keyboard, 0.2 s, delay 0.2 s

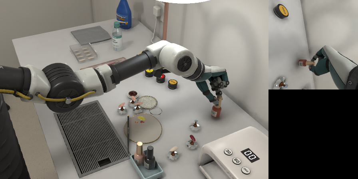R 257 584 711, 49 82 -30, 56 -4 83, 4, tips 15 33 124, 16 59 126, 7 45 63, -10 42 56, -22 42 51. Camera 656, 0 61 79, 100 0 0

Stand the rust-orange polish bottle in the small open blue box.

> a16 r21 s16 e5 x4
